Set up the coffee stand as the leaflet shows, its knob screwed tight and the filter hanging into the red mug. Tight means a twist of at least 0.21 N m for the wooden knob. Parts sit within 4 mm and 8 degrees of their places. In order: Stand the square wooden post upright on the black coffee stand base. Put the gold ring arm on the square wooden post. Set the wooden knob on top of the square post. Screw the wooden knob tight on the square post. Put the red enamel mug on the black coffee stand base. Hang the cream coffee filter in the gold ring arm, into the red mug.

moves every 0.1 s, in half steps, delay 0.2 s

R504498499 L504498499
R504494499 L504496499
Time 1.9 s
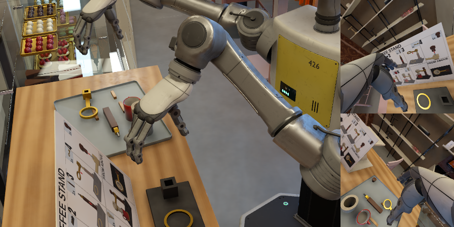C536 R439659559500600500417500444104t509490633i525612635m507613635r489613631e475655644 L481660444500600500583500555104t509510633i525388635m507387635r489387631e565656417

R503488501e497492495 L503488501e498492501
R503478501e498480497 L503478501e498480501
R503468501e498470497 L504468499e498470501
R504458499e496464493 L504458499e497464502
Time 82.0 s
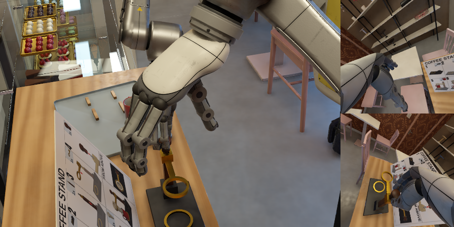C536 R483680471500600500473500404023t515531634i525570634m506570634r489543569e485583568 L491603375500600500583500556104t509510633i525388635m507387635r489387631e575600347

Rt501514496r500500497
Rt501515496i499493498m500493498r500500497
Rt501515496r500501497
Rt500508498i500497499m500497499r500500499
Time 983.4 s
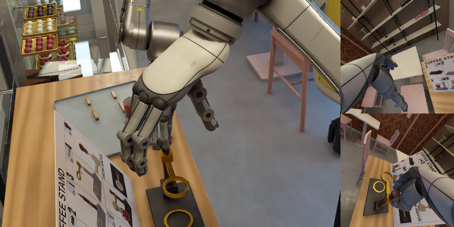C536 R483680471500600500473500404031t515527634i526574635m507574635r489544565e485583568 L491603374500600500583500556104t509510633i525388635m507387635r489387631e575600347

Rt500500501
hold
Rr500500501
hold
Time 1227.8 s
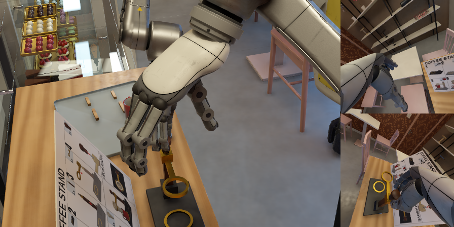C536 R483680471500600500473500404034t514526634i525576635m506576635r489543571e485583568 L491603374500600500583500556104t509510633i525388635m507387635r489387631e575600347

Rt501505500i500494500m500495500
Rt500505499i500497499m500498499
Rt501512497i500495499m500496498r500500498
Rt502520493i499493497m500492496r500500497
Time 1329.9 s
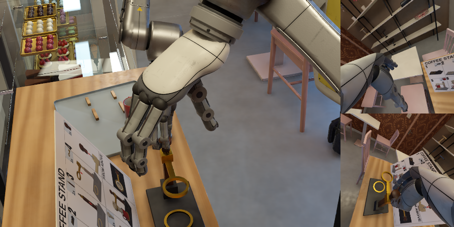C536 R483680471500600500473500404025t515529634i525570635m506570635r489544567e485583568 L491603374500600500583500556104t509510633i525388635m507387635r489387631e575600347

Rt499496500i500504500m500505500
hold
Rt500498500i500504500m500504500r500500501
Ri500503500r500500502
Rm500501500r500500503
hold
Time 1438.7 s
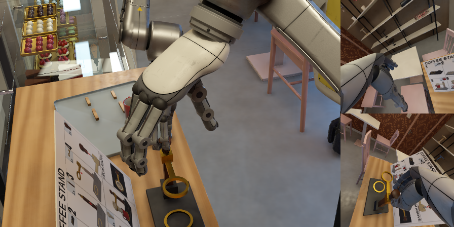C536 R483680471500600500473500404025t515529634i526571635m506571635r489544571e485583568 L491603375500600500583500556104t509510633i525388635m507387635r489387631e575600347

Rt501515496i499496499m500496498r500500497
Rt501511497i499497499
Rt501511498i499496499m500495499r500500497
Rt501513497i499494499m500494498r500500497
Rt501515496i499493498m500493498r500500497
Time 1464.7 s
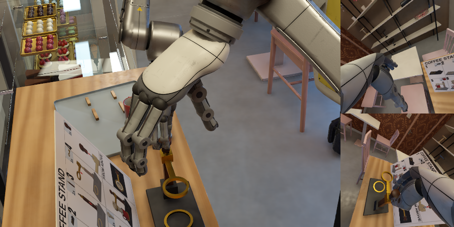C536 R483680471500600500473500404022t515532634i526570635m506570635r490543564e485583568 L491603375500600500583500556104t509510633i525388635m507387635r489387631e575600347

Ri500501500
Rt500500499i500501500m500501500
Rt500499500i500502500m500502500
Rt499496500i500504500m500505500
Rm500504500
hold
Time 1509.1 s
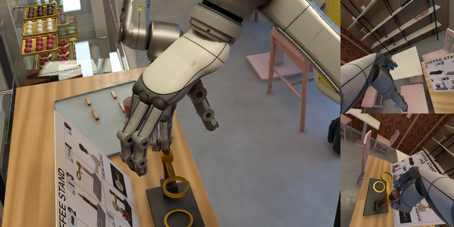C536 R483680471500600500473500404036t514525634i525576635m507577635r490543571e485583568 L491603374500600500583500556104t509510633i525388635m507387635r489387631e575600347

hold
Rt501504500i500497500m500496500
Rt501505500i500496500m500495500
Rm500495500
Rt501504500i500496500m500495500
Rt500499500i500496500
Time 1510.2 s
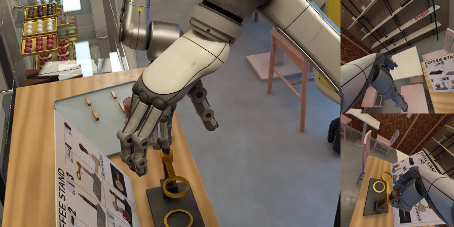C536 R483680471500600500473500404024t515530634i525570635m507570635r489544571e485583568 L491603374500600500583500556104t509510633i525388635m507387635r489387631e575600347

Rt501514496i499494499m500492497r500500497
Rt500507498i499497499m500496498r500500499
Rt500499500i500501500m499500500r500500502
Rm500501500r500500502
Ri500501500m500501500
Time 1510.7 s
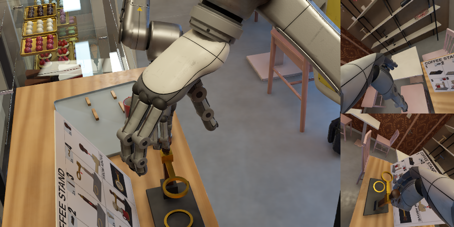C536 R483680471500600500473500404023t515530634i525570635m507570635r490543567e485583568 L491603374500600500583500556104t509510633i525388635m507387635r489387631e575600347

Rt500499500i500502500m500501500
Rm500502500
Rt500497500i500503500m500503500
Rt500498500i500501500
Ri500501500m500503500r500500501
Rt500499500i500501500m500503500r500500502
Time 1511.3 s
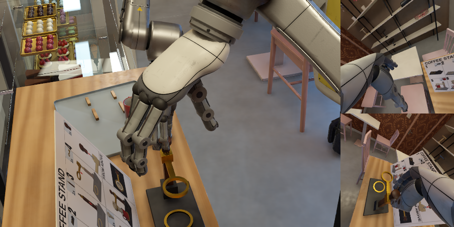C536 R483680471500600500473500404030t515527634i525573635m507573635r489543569e485583568 L491603374500600500583500556104t509510633i525388635m507387635r489387631e575600347

Rt500499500i500502500
Rr500500502
Rt500499500i500502500
Ri500501500
Rt500502501i500499501m500497500
Rt501504501i500497501m500495500
hold
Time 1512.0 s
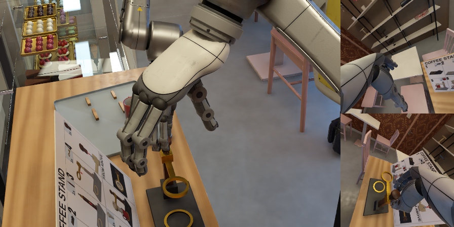C536 R483680471500600500473500404034t515526634i525576635m507576635r489543571e485583568 L491603374500600500583500556104t509510633i525388635m507387635r489387631e575600347

Rt501505500i500495500m500495500
Rt500503499i500499500m500499500
Rt501510498i500496499m500497499r500500498
Rt501517495i499493498m500494497r500500497
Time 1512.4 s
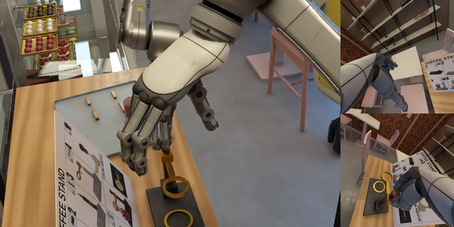C536 R483680471500600500473500404026t515530634i525572636m507571635r489543571e485583568 L491603375500600500583500556104t509510633i525388635m507387635r489387631e575600347

Rt501516495r500500497
Rt501516495i499492498m500492497r500500497
Rt501515496r500500497
Rt501515496r500500497
Rt501515496i499494498r500500497
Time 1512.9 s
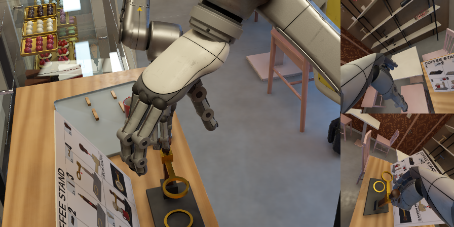C536 R483680471500600500473500404022t515532634i525570635m507570635r489543567e485583568 L491603375500600500583500556104t509510633i525388635m507387635r489387631e575600347

Rt501515496m499493498r500501497
Rt500508498i500497499m500497499r500500499
Rt500501500i500500501m501500500r500500502
Rt500499500i500501500m500501500
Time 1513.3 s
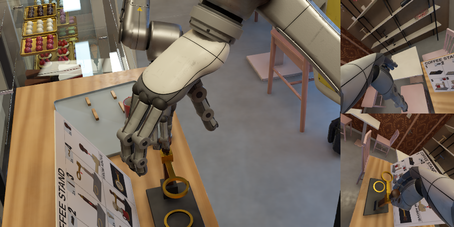C536 R483680471500600500473500404022t515531634i525570635m507570635r489544564e485583568 L491603375500600500583500556104t509510633i525388635m507387635r489387631e575600347

Rm500501500
Rt500500499i500501500
Rt500499500i500502500m500501500
Rt499496500i500504500m500504500
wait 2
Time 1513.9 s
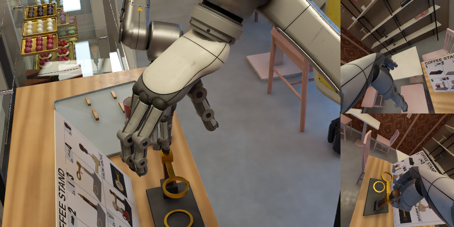C536 R483680471500600500473500404028t515528634i525572635m507572635r489544566e485583568 L491603374500600500583500556104t509510633i525388635m507387635r489387631e575600347

Ri500502500r500500503
Rm500501500r500500504
Rr500500504
hold
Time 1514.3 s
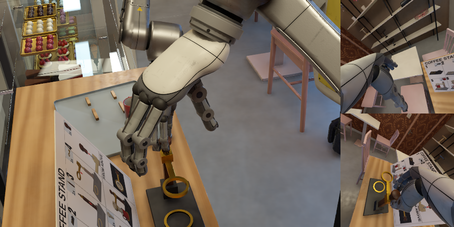C536 R483680471500600500473500404035t514525634i525576635m507575635r489544568e485583568 L491603374500600500583500556104t509510633i525388635m507387635r489387631e575600347

Rm500501500r500500502
Rt501504500i500498500m500497500
Rt501505500i500496500m500496500
Rt501505500m500496500
Rt501504500i500496500m500496500
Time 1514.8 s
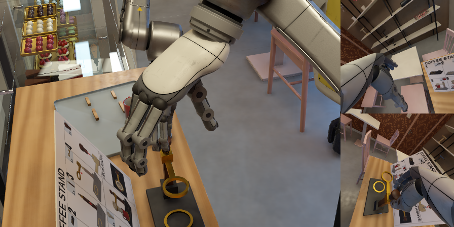C536 R483680471500600500473500404030t515528634i525574635m507574635r489544571e485583568 L491603374500600500583500556104t509510633i525388635m507387635r489387631e575600347

Rt500499500i500496500m500496500
Rt500502499i500501500m499500500
Rt501510497i500497499m500497498r500500498
Rt501515496i499496499m500496498r500500497
Rt501510498i500497499m500497499r500500497
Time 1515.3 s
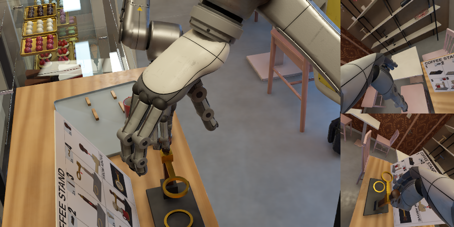C536 R483680471500600500473500404025t515530634i525571635m507571635r489544571e485583568 L491603374500600500583500556104t509510633i525388635m507387635r489387631e575600347

Rt501511497i499496499m500495498r500500497
Rt501513497i499495499m500494498r500500497
Rt501515496i499494499m500493498r500500497
Rt501516496i499493499m499493498r500500497
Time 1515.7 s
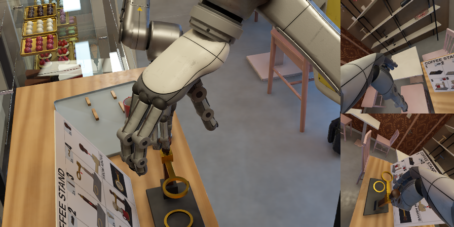C536 R483680471500600500473500404023t515532634i525570635m507570634r489544567e485583568 L491603375500600500583500556104t509510633i525388635m507387635r489387631e575600347

Rt500508498i500497499m500496499r500500499
Rt500499500i500501500m500501500r500500502
hold
Ri500501500m500501500
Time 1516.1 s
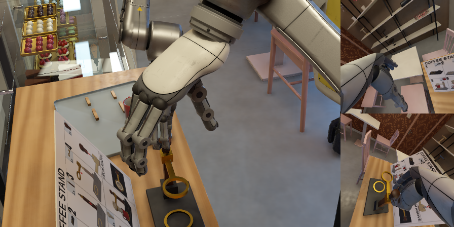C536 R483680471500600500473500404024t515531634i525570635m507570635r490544565e485583568 L491603375500600500583500556104t509510633i525388635m507387635r489387631e575600347

Rt500500499i500501500m500501500
Rt500499500i500502500m500502500
Rt500497500i500503500m500503500
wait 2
Rt500499500i500502500m500502500r500500502
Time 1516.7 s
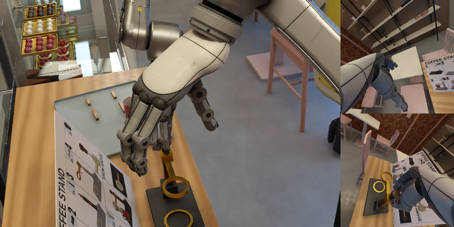C536 R483680471500600500473500404030t515528634i525573635m507574635r489544567e485583568 L491603374500600500583500556104t509510633i525388635m507387635r489387631e575600347

Rt500499500r500500503
Rt500498500i500502500r500500503
Rr500500502
hold
Rt500503500i500497500m500497500r500500501
Ri500496500m500496500
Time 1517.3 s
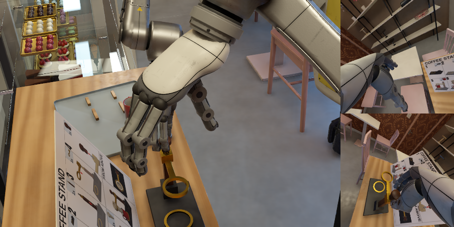C536 R483680471500600500473500404035t514525634i525576635m507576635r489544571e485583568 L491603374500600500583500556104t509510633i525388635m507387635r489387631e575600347

Rt501504500i500496500m500496500
Ri500496500m500496500
Rt500503500i500496500m500496500
hold
Rt500501500i500499500m500499500
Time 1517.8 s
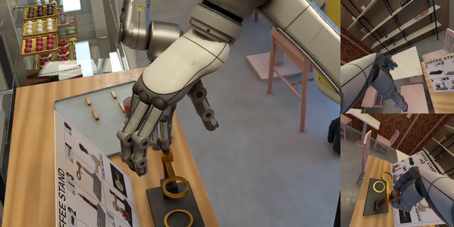C536 R483680471500600500473500404027t515529634i525571635m507571635r489544571e485583568 L491603375500600500583500556104t509510633i525388635m507387635r489387631e575600347

Rt500508498i500497499m500497498r500500498
Rt501514496i499494498m500494497r500500497
Rt501517495i499493498m499492497r500500497
Rt501517496i499492498m499492498r500500497
Rt501516496r500500497
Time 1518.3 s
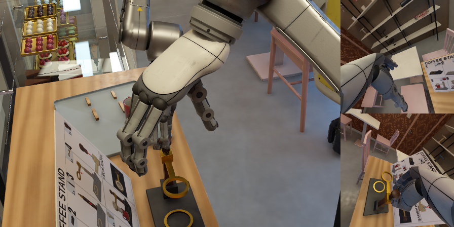C536 R483680471500600500473500404023t515531633i525569635m507570634r489544569e485583568 L491603375500600500583500556104t509510633i525388635m507387635r489387631e575600347

Rt501516496m500492497r500500497
Rt501515496i499493498r500500497
Rt501514496m500493497r500501497
Rt500507498i499497499m500497499r500500499
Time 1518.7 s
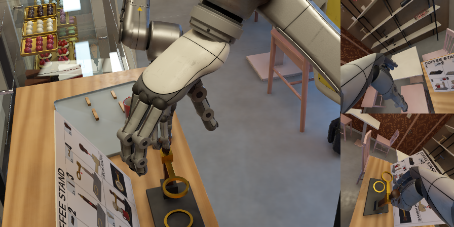C536 R483680471500600500473500404022t515531634i526569635m506569635r489544565e485583568 L491603375500600500583500556104t509510633i525388635m507387635r489387631e575600347

Rt500501500i499500500m499500500r500500502
Rt500499500i500501500m500501500
hold
Ri500501500m500501500
Rt500499500i500501500m500501500
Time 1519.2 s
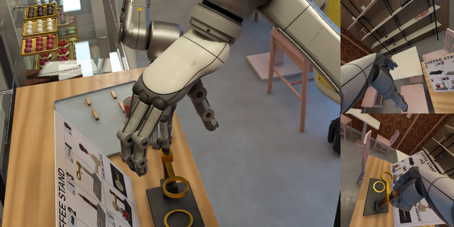C536 R483680471500600500473500404026t515529634i525570635m506571635r489544566e485583568 L491603374500600500583500556104t509510633i525388635m507387635r489387631e575600347

Rt499496500i500505500m500506500
Rt499495500i500505500r500499503
Ri500505500r500499504
Rt500499500r500500504
Rr500500503
hold
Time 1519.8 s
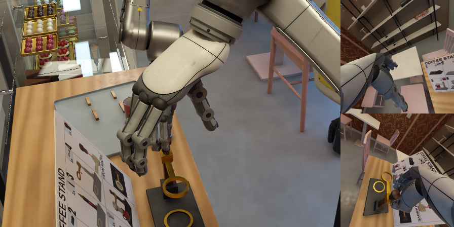C536 R483680471500600500473500404035t514524634i525575635m506576635r489543568e485583568 L491603374500600500583500556104t509510633i525388635m507387635r489387631e575600347

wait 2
Rt500503500i500497500m501497500
Rt501504500i500496500m501495500
Rt501504500i500496500
Rt501503500i500496500m500495500
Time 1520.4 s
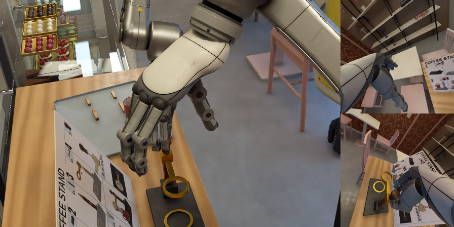C536 R483680471500600500473500404031t515527634i526574635m507574635r490543571e485583568 L491603374500600500583500556104t509510633i525388635m507387635r489387631e575600347

Rt500503500i500496500
Rt500500501
Rt500507498i500498499m500497498r500501499
Rt501513496i499496498m499494497r500500497
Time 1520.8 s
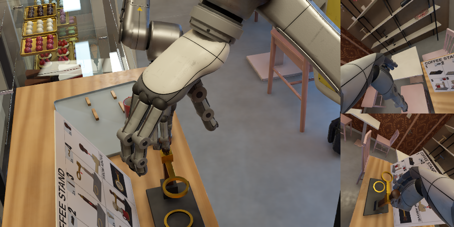C536 R483680471500600500473500404025t515529634i526570635m507570635r489543571e485583568 L491603374500600500583500556104t509510633i525388635m507387635r489387631e575600347

Rt501516495i499495498m499493497
Rt501515496i499494499r500500497
Rt501514496r500500497
Rt500507498i500497499m500497499r500500499
Rt500499500i500500499m501500500r500500502
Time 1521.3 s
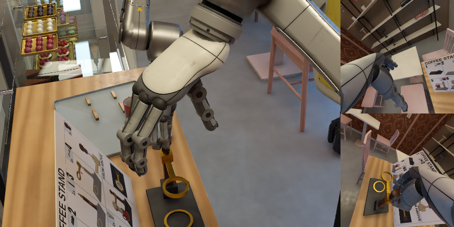C536 R483680471500600500473500404022t515531633i525569635m506570634r489543568e485583568 L491603375500600500583500556104t509510633i525388635m507387635r489387631e575600347

Ri500501500m500501500r500500502
Ri500501500m500501500
Rt500500499i500502500m500501500
Rt500499500m500502500
Rt500497500i500503500m500503500
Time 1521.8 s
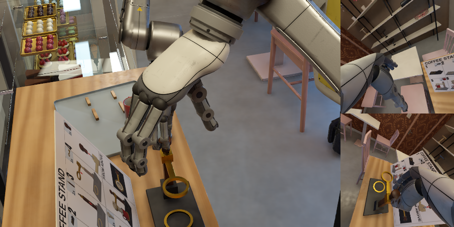C536 R483680471500600500473500404027t515529633i526572634m507572635r489543568e485583568 L491603375500600500583500556104t509510633i525388635m507387635r489387631e575600347

hold
Rm500503500r500500501
Ri500502500r500500502
Rt500499501i500502501r500500502
Ri500502501m500501501r500500502
hold
Rt500499500i500501500m500501500
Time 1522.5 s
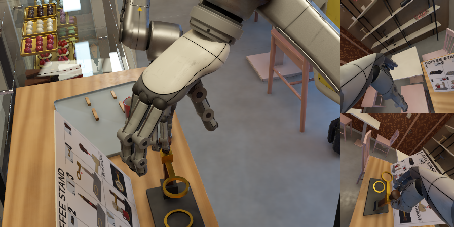C536 R483680471500600500473500404035t514525634i526576636m507576636r489543571e485583568 L491603374500600500583500556104t509510633i525388635m507387635r489387631e575600347

Rt501504500i500496500m500497500
Rt501506500i500494500m500495500
hold
Rt501504500i500496500m500495500
Rt500505498i499498499m500498499
Rt501513496i499494498m500495497r500500497
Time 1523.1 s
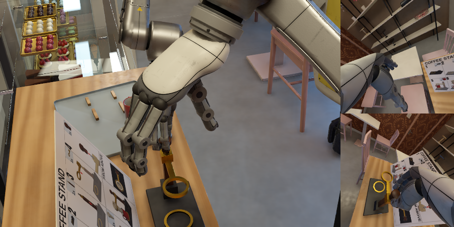C536 R483680471500600500473500404026t515529635i526571636m507572636r489543571e485583568 L491603375500600500583500556104t509510633i525388635m507387635r489387631e575600347

Rt502520493i499491497m500492496
Rt502521493i499491497r500500497
Rt502521493i498490497m500492497r500500497
Rt502522493i498489497m499490496r500500497
Rt502522493r500500497
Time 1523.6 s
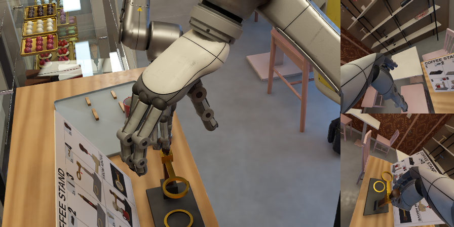C536 R483680471500600500473500404022t516532633i526569635m507570634r489543568e485583568 L491603375500600500583500556104t509510633i525388635m507387635r489387631e575600347

Rt501522493r500501497
Rt501521494m500491497r500501497
Rt501511498i499495499m500496499r500500499
Rt500500499i499500500m501500500r500499502
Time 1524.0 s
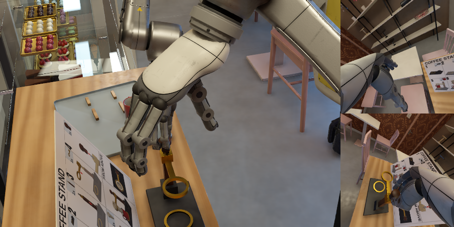C536 R483680471500600500473500404021t516532634i526569635m506570634r489544564e485583568 L491603375500600500583500556104t509510633i525388635m507387635r489387631e575600347

Rt500500499i500501500m500501500
Rt500500499
Rt500501500i500501500m500501500
Rt500499500i500501500m500502500
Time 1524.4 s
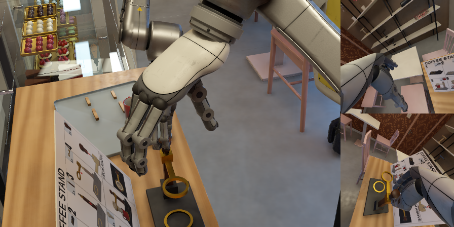C536 R483680471500600500473500404025t515529634i525570635m506571635r489543565e485583568 L491603374500600500583500556104t509510633i525388635m507387635r489387631e576600347

Rt499497500i500504500m500505500
Rt499496500m500504500
Rt500497500i500503500m500502500
Ri500502500m500501500r500500503
Ri500502500r500500504
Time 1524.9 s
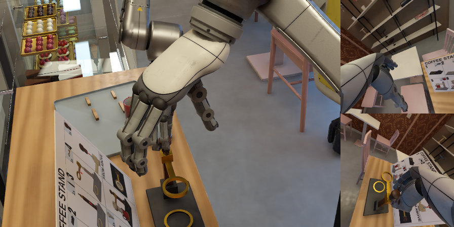C536 R483680471500600500473500404033t515526634i525574635m506575635r489543565e485583568 L491603374500600500583500556104t509510633i525388635m507387635r489387631e575600347

Rr500500504
Rr500500503
hold
Rt500502500i500497500m500497500
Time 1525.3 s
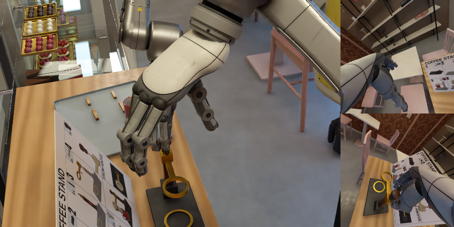C536 R483680471500600500473500404035t514525634i526576635m506576635r489543570e485583568 L491603375500600500583500556104t509510633i525388635m507387635r489387631e575600347

Rt500503500i500495500m500496500r500500501
hold
Rt500503500i500495500m501496500
Rm501496500
Rt500503500
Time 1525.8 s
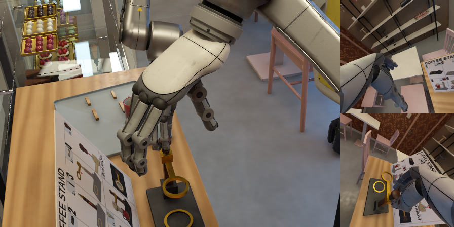C536 R483680471500600500473500404028t515528634i526572635m506572635r489543571e485583568 L491603374500600500583500556104t509510633i525388635m507387635r489387631e575600347

Rt500502500m500499500
Rt501512497i499494498m499495498r500501498
Rt502520494i499490497m499491496r500500497
Rt502522493i498489497m499490496r500500497
Rt501519495r500500497
Rt501515497i499492498m500493498r500500497
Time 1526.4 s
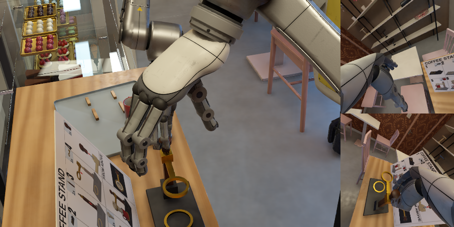C536 R483680471500600500473500404022t515531633i526569635m507569635r489544570e485583568 L491603374500600500583500556104t509510633i525388635m507387635r489387631e575600347

Rt501514497r500500497
Rt501513497i499493498m500494498r500500497
Rt500511497i499494498m500495498r500501497
Rt500506499i499497499m500497499r500500499
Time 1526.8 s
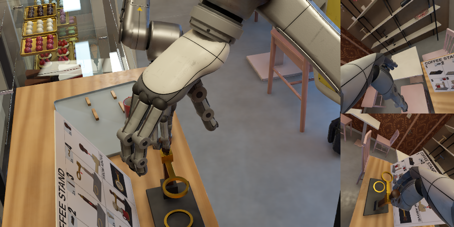C536 R483680471500600500473500404022t515531634i526568635m507569635r489543566e485583568 L491603375500600500583500556104t509510633i525388635m507387635r489387631e575600347

Rt500501500i501500500m500499500r500500502
Rt500499500i500501500m500501500
hold
Ri500501500m500501500
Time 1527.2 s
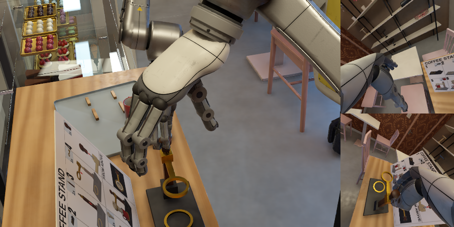C536 R483680471500600500473500404024t515529634i526569635m507570635r489544565e485583568 L491603374500600500583500556104t509510633i525388635m507387635r489387631e575600347

Rt500499500i500501500m500501500
Rt499495500i500505500m500506500
Rt499494500i500506500r500500503
Rt499496500r500500504
Rt500499500r500500504
Rt500501500i499501500
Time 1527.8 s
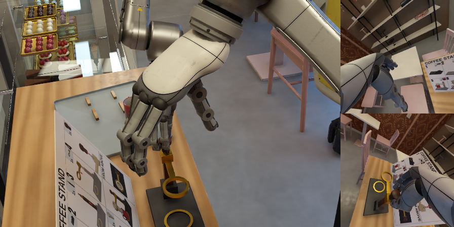C536 R483680471500600500473500404035t514524634i526575635m507576635r489544568e485583568 L491603374500600500583500556104t509510633i525388635m507387635r489387631e575600347

hold
Rr500500501
hold
Rt501504500i500496500m500497500
Rt501505500i500495500m500495500
Rt501505500i500495500m500495500
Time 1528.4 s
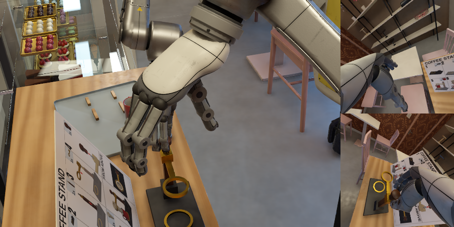C536 R483680471500600500473500404036t514525634i525576635m507577635r489544571e485583568 L491603374500600500583500556104t509510633i525388635m507387635r489387631e575600347

Rt501504500i500495500m500495500
Rt500501500i500499500m500499500
Rt501509498i500496499m500497499r500500499
Rt501518495i499493498m500493497r500500497
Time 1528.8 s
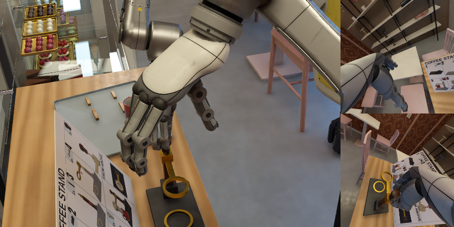C536 R483680471500600500473500404024t515530634i525570635m507571635r489544571e485583568 L491603375500600500583500556104t509510633i525388635m507387635r489387631e575600347

Rt502522493i499490497m500491496
Rt501520493r500500497
Rt502520494i499489497m499490497r500500497
Rt501519494r500500497
Rt501519494i498490497r500500497
Rt501518495m500492497r500501497
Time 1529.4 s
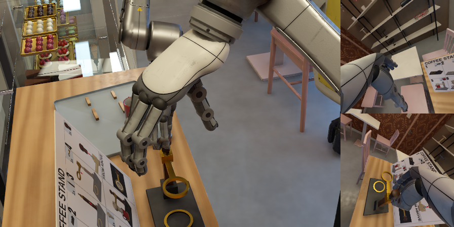C536 R483680471500600500473500404022t516532634i526569635m506570635r489544567e485583568 L491603375500600500583500556104t509510633i525388635m507387635r489387631e575600347

Rt501509498i499496499m500496499r500500499
Rt500501500i501500500m501500500r500500502
Rt500500499i501501500m500501500
Rt500500499
